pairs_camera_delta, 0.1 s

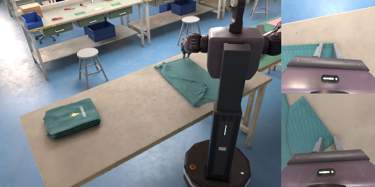R 745 -120 2017, 0 71 71, 92 -28 28, 36. L 425 -347 2374, -4 55 83, 95 -23 20, 34. Base. Camera 1147, -8 -81 -58

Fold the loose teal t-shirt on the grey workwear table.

R: position x=+0 y=+1 z=+1 | L: position x=+0 y=+3 z=+1 grip=-1 | base forward=+0 left=+0 turn_left=+0.0
